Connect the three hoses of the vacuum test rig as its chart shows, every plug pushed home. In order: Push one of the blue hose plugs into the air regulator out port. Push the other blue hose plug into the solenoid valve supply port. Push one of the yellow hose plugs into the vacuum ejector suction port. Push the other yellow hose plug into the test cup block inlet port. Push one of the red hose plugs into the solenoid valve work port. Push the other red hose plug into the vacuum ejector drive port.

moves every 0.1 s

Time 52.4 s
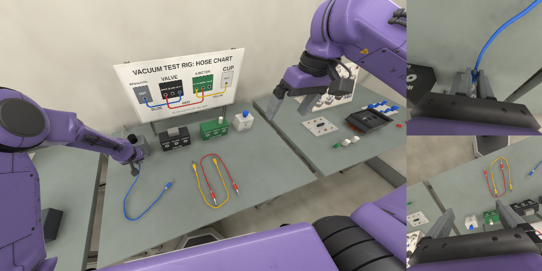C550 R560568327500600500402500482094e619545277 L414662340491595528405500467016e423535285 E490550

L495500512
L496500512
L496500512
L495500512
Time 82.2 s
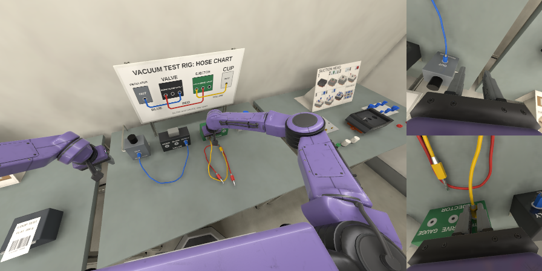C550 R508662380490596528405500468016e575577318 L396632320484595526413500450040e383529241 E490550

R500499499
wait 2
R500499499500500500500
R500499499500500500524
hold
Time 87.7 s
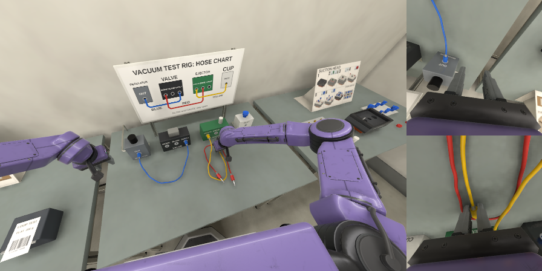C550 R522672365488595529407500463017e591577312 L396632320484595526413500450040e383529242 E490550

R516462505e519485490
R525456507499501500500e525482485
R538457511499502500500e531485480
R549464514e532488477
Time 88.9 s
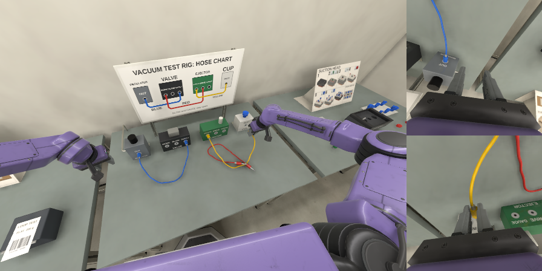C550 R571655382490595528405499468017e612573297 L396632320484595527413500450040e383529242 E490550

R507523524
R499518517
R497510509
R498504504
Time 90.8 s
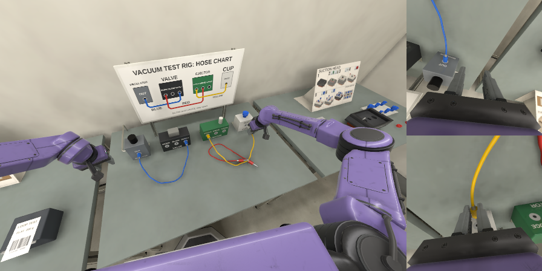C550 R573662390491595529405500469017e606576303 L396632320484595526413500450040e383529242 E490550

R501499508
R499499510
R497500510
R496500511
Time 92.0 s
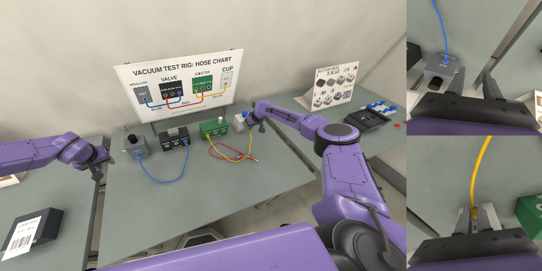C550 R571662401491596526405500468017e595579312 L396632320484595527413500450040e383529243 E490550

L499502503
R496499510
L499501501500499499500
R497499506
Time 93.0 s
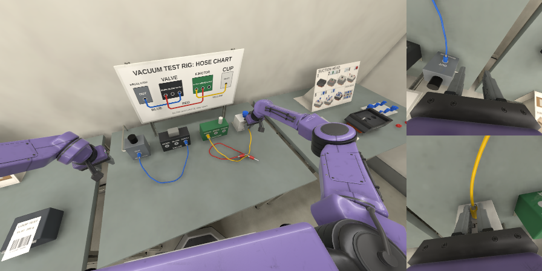C550 R570662402491596527405500468017e593580312 L396632320485595527414500449040e382530242 E490550

R499499501
R500499500
R500498499
hold
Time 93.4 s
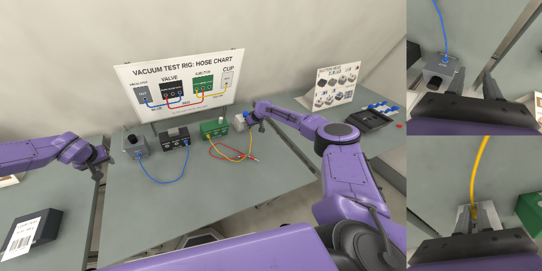C550 R571662401490596528405500468017e595579310 L396632320485595526414500449040e383530241 E490550

hold
R499498499
hold
hold
R500499499500500500500
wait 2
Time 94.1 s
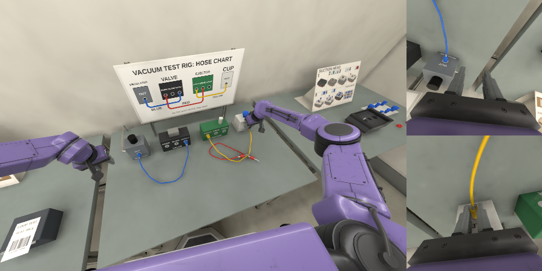C550 R571662401490596528405500469017e595579310 L396632320485595526414500449040e383530241 E490550

hold
R500499499500500500523
hold
hold
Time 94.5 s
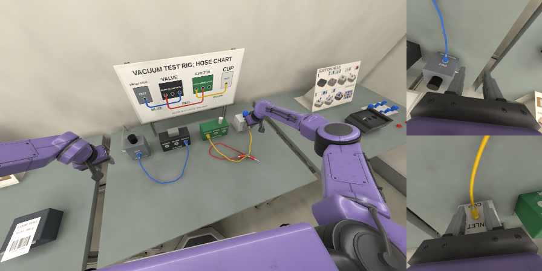C550 R570662401490596528405500469040e595579310 L396632320485595527414500449040e383530241 E490550

hold
R500496499
R501486496
R498475489
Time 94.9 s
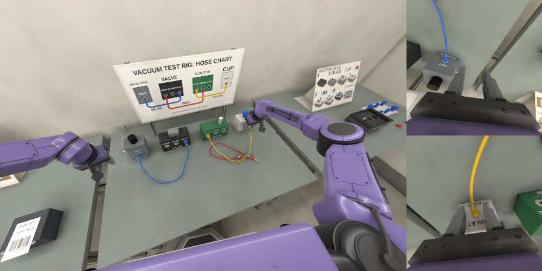C550 R570661401490596528405500469040e596578309 L396632320485595526414500449040e383530241 E490550

R489468479499500500500
R476469471497499499500
R463477465495498499500e510482492
R454488462494498498500e501487499
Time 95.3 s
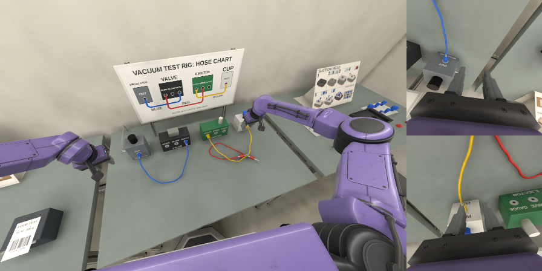C550 R564650392491596526405500468040e602570306 L396632320485595527414500449040e383530242 E490550

R449497461492498498500e494492504
R448502462492498497500
R447504462491498497500
R446506462491497497484
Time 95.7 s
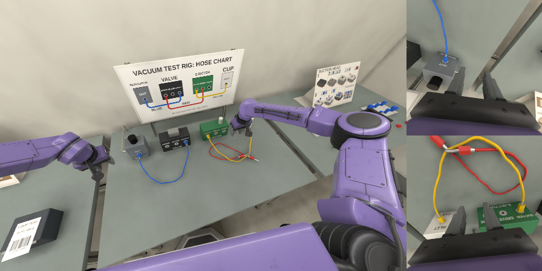C550 R546650379494598517406500466040e599567308 L396633320485595526414500449040e383530242 E490550

R446506462491497497500e474494514 L500500500
R446506463492497497500e471498515
R446509465492498497500
R448512469493498497500
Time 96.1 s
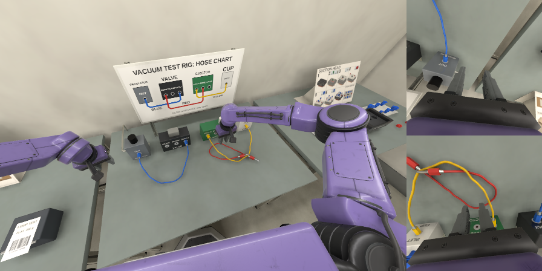C550 R524653364498600506407500463024e589565313 L396632320485595526414500449040e383530242 E490550

R454516477494498498500
R463517485495498499500
R474516492e477513508
R483512496498499500500
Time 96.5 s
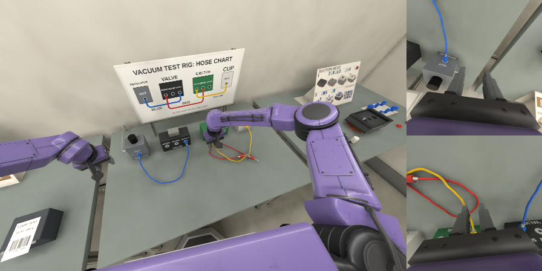C550 R512658359500600500408500461024e577567317 L396632320485595526414500449040e383529241 E490550

R492507499
R497502500500500500500
hold
R500500500
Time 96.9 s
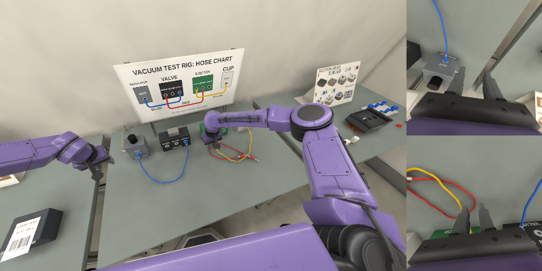C550 R510660359500600500408500461024e574568318 L396632320485595527414500449040e383529241 E490550

hold
R501503500500500500496
R501509500500499500500
R501516500500497500500
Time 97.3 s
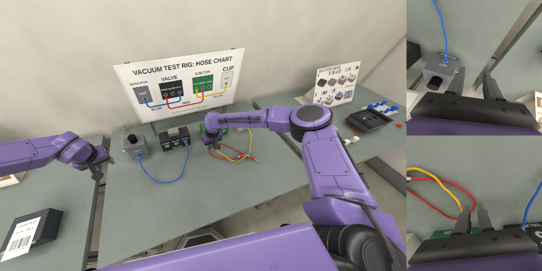C550 R510661359500600500408500460020e574569318 L396632320485595527414500449040e383530241 E490550

R501523500500496500500
R501526499500495500500
R501525499500495500500
R501521500
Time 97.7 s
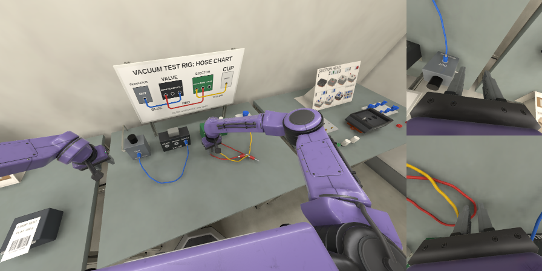C550 R511669359500600500410500455020e572573319 L396632320485595526414500449040e383529241 E490550

R501515499500498500500e498510500
R501510500e499508500
R500505500501499500500e500505500
R500502500
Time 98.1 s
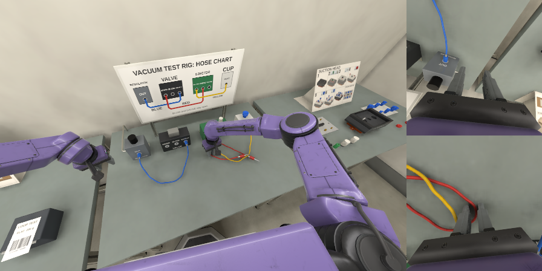C550 R511674359500600500411500454020e571577319 L396633320485595527414500449040e383530242 E490550

hold
R500499500500500500486
hold
hold
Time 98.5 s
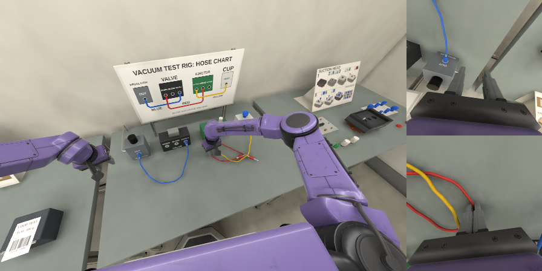C550 R511674359500600500412500453006e572577319 L396632320485595527414500449040e383530242 E490550

hold
hold
hold
hold
hold
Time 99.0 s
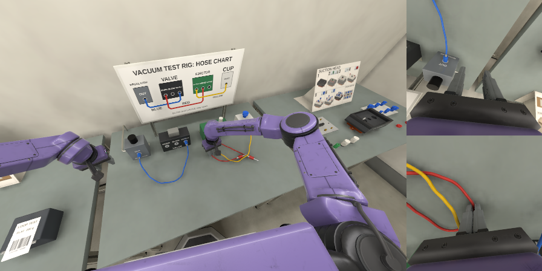C550 R511674359500600500412500453006e571577319 L396633320485595527414500449040e383530242 E490550

R493497493500499500500
R487494484500497500500
R481493472500492500500
R480493464500489500500e498493501 L499500499
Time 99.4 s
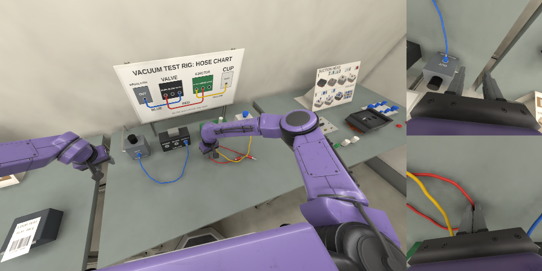C550 R506672352500600500414500448006e570575319 L396633320485595526414500449040e383530242 E490550

R481495456500485500500e499494500
R482496452500483500500e500496500
R485499449499481500500e498494500
R486500448499480500500e494496501 L501500500
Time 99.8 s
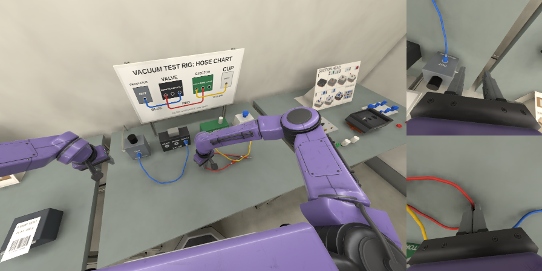C550 R500671335500600500427500431006e570572319 L396632320485595526414500449040e383529241 E490550

R487500448499480500500e491496501
R486499448500479500500e490497501
R486500448500479500500e487499501 L500500500
R485500448500478500500e484501501 Le500500500
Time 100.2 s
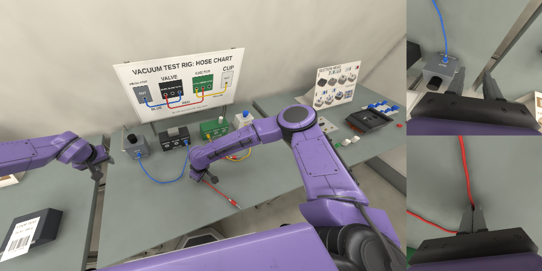C550 R495670317500600501447500415006e567570319 L396631320485595526414500449040e383529241 E490550

R483500449499478500500e480501502
R481499450499478500500e474502501
R477501452499479500500e468506500
R474500454500480500500e466507499
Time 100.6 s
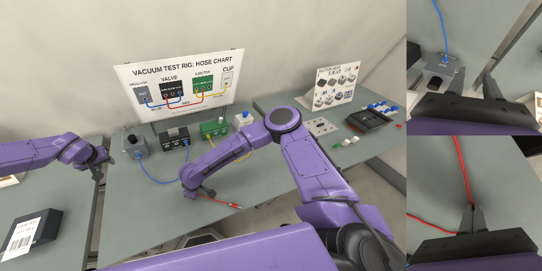C550 R488671299500600500472500404006e558572320 L396632320485595526414500449040e383529242 E490550

R470499456500481500500
R467500458500482501500
R469502464500485501500
R473503471500489501500e467509492
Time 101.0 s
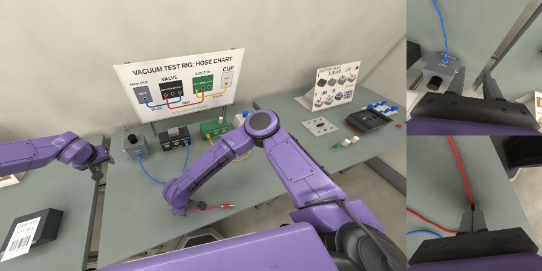C550 R477671285500600500493500400006e543574318 L396632320485595526414500449040e383530242 E490550

R481504479500493500500e478510494 L500500500
R487505486e484509495
R494505493
hold
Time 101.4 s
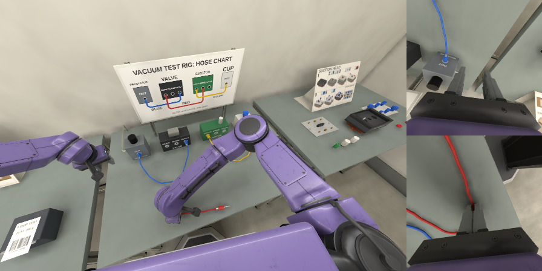C550 R472673280500600500497500400006e536577316 L396632320485595527414500449040e383530242 E490550

hold
R500500500
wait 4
R501500500
hold
hold
hold
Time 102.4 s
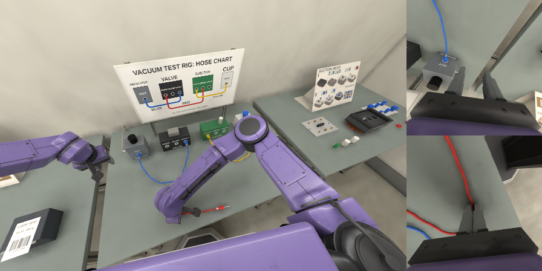C550 R472673280500600500497500400006e536577316 L396632320485595527414500449040e383530241 E490550

R507499502500496500500
R515497504500492500500
R523496506500486500500
R527496506500482500500e527497507
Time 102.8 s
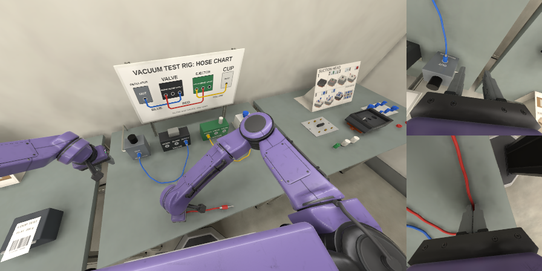C550 R477672281500600500505500400006e540576317 L396632320485595527414500449040e383530241 E490550

R529497507500479500500e528498506
R529499507500478500500
R528500508500477500500
R528500507500477499500
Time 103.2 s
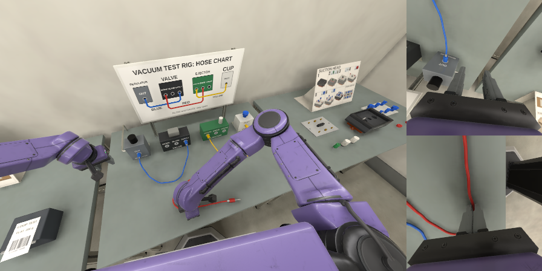C550 R488672284499600500535500406006e550575319 L396632320485595527414500449040e383530241 E490550

R529501508500477499500e529498502
R529502507500478499500
R528503507500480500500
R525503506500483500500
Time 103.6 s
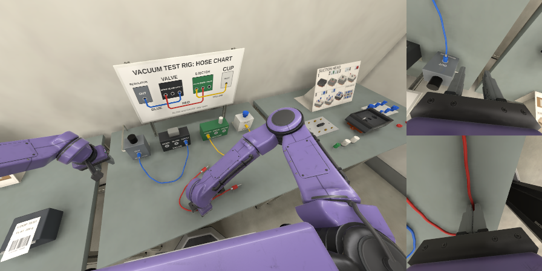C550 R497672286500600500556500417006e560574320 L396632320485595527414500449040e383530241 E490550

R520503505500487500500
R515502503500491500500
R508501503
hold
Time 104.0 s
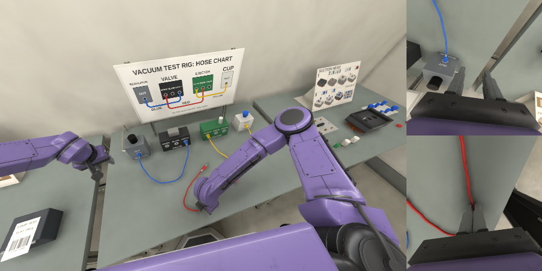C550 R503673288499600500567500426006e566573320 L396632320485595527414500449040e383530241 E490550

hold
hold
R501500500500500500534
hold
hold
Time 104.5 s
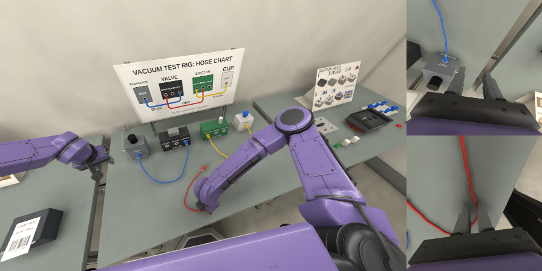C550 R503673288500600500567500426035e567573320 L396632320485595526414500449040e383530241 E490550

hold
R499494500
R499484500e503491499
R499474504500503500500e507484498
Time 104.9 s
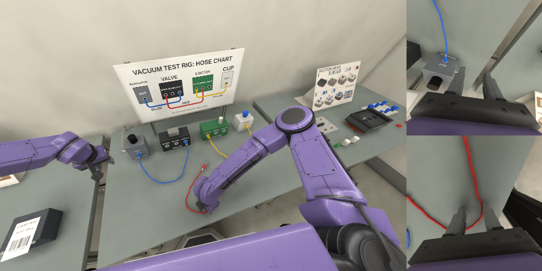C550 R503672288500600500567500426040e567571319 L396632320485595526414500449040e383529241 E490550

R499470510500508500500e512482497
R498472514499517501500
R498478517498525502500
R497484517498530503500
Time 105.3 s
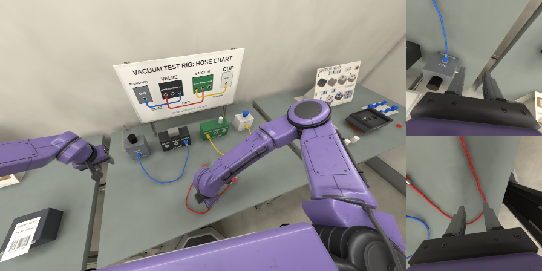C550 R502661292498600499553500415040e572565318 L396632320485595527414500449040e383529241 E490550

R497489517499532503500e513492497
R497491517499533503500e512494497
R498492517499533503500e511495497
R498493517500533504500e510494497
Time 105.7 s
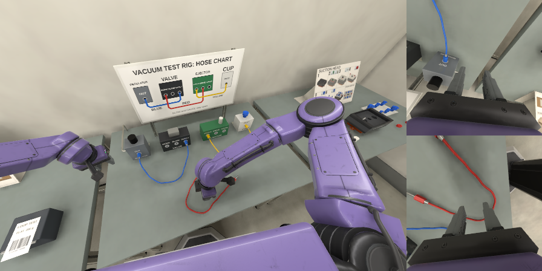C550 R501658298495600499520500402040e576562317 L396632320485595527414500449040e383530241 E490550

R498494517500533504500e509495497
R498495517501533504500e506495497
R498496517501533503500e504495498
R497496516501533503500e502494499
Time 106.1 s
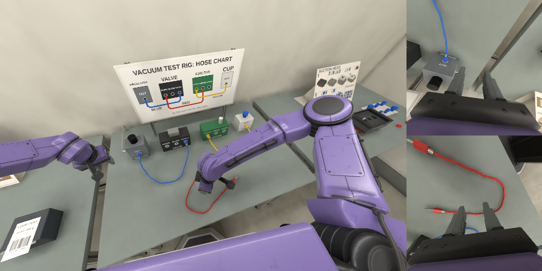C550 R501656304490599503479500402040e579561316 L396633320485595527414500449040e383530242 E490550

R497496517501533503500e500494499
R498496517502533503500e498494499
R498497517502533503500e497494499
R499498517503533503500e495494500
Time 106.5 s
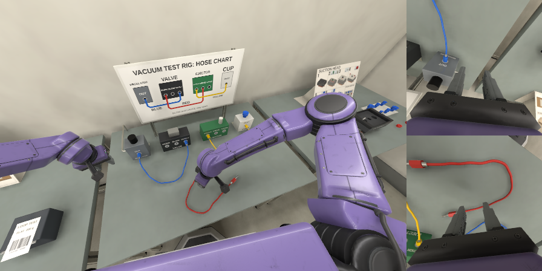C550 R500654310489599510438500422040e578558316 L396632320485595526414500449040e383530241 E490550

R499498517503533502500e494494501
R499498517503533502500
R499499517503533502500
R499500517503533502500
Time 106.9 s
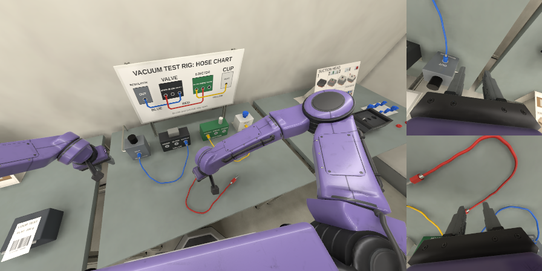C550 R499654317492598517412501453040e575557316 L396633320485595527414500449040e383530242 E490550

R500500518503533501500e486495501
R500501517504533501500e484495501
R500502518504533500500e483497502
R500504517504533500500e481497502
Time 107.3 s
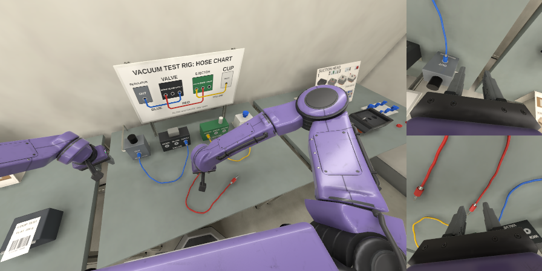C550 R499654323499597524400500493040e570554316 L396632320485595526414500449040e383530241 E490550

R500505517504533500500e479498502
R501508516504532500500e479500502
R501510517504532499500
R501512515503531499500
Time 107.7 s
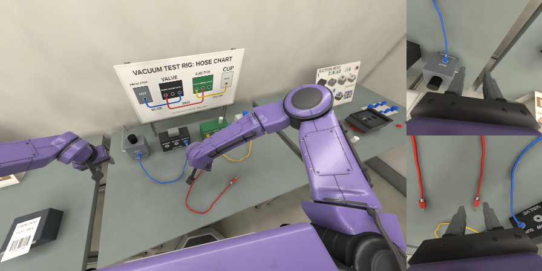C550 R499657329509596526406500533040e562554317 L396632320485595527414500449040e383530242 E490550

R501511512503527499500
R501510509502521499500
R501508507501516499500e490506501
R500505504501510500500
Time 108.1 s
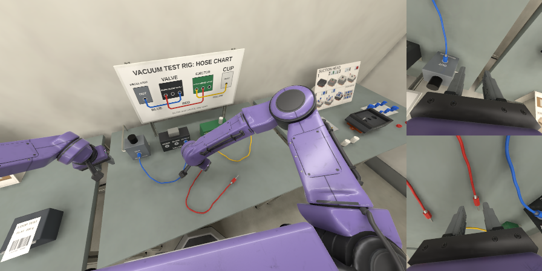C550 R500661333518595525419500559040e555555317 L396632320485595527414500449040e383530242 E490550

hold
hold
R500500500500500500500
hold
hold
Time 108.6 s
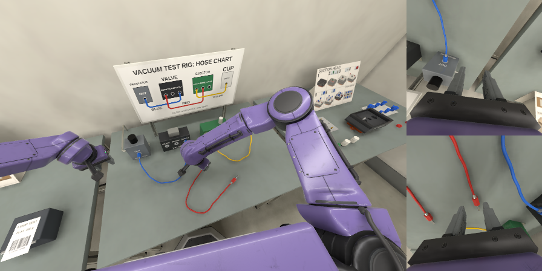C550 R500661333519595524422500562040e554556318 L396632320485595527414500449040e383530241 E490550

R501505502500498500500
R502511504500495500500
R502518506500493500500
R502521506500492500500
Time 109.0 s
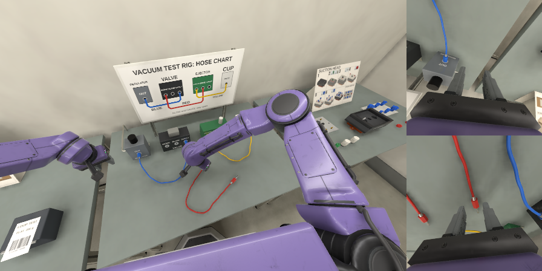C550 R500665335518595525418500558040e554558318 L396632320485595527414500449040e383530241 E490550

R501521504500494500500e500516503
R501518503e501516503
R500514501e500512502
R500509501
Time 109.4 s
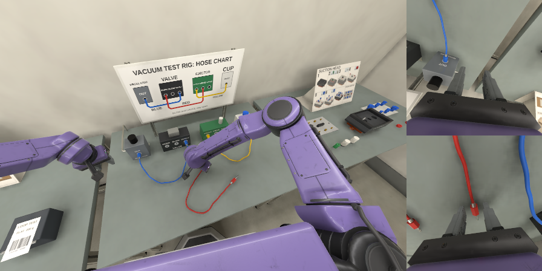C550 R500671336517595526416500554040e554564319 L396632320485595527414500449040e383530241 E490550

hold
hold
hold
R500500499500500500487
hold
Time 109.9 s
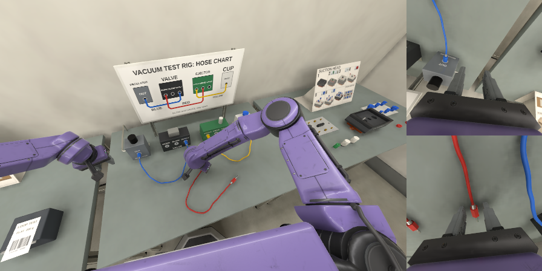C550 R500672336517595526416500554029e554564319 L396632320485595527414500449040e383530242 E490550

hold
R500500500
R500500500500500500473
hold
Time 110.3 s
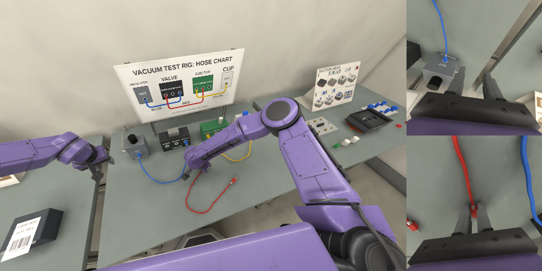C550 R500673336517595526416500554017e554564319 L396632320485595527414500449040e383530242 E490550

hold
hold
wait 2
R497490501500499500500
R493478501500498500500
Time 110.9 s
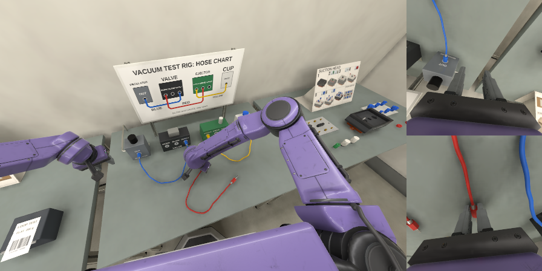C550 R500671336517595526416500554016e553564319 L396632320485595526414500449040e383530241 E490550

R486465502500492500500
R479459501500486500500e503479496
R472461502500481500500e501486497
R466467503500479500500
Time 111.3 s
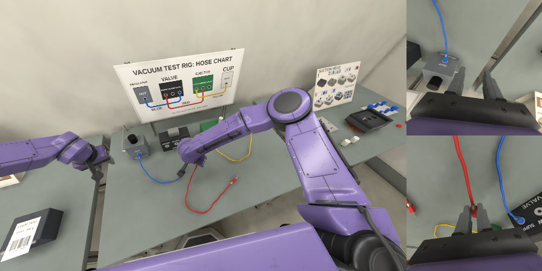C550 R492657336512595529408500538016e554557318 L396632320485595527414500449040e383530242 E490550

R461476504500478500500
R458483504500478500500
R456490503500478500500e482510500
R456495504500478501500
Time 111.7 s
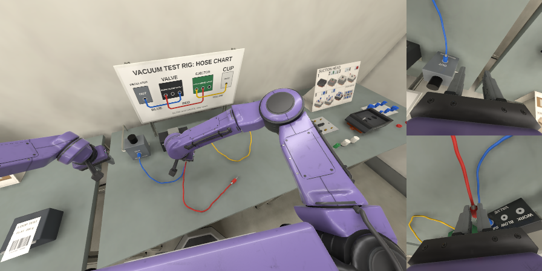C550 R477651338504595531401501512016e549557317 L396632320485595527414500449040e383530242 E490550

R455499504500478501500
R455503507500478501500
R455508510501478501500e475525498
R456514514501479501500e476531497
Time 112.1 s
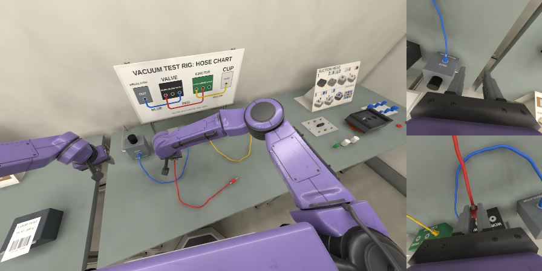C550 R461653341496595531401501485016e540564317 L396633320485595527414500449040e383530242 E490550

R463519518501481501500
R473523520501484501500
R484521519501490501500
R492517515
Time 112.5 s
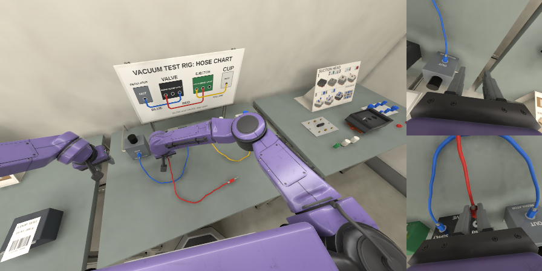C550 R452660346491595530405500468016e533574315 L396632320485595527414500449040e383530241 E490550

R497510509
hold
hold
R500500500
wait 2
